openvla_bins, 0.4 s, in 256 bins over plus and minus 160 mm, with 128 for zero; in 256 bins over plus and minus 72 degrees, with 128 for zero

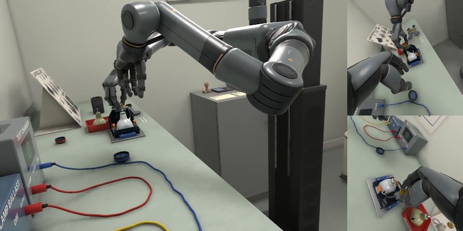R -210 -50 1030, 11 96 27, -57 29 -77, 16, tips 16 31 123, 25 64 124, 6 62 123, -13 41 58. L -109 -70 785, 10 96 26, 57 16 -81, 31, tips 16 -23 124, 26 -70 125, 6 -71 125, -13 -41 66. Base. Camera 322, -10 -96 -26

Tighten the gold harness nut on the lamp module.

128 129 128 136 197 147 2 128 128 128 128 128 128 128 128 128 128 128 128 128 128 128 128 128 128 81 128 128 128 128 128 128 128 128 128 128 128 128 128 128 128
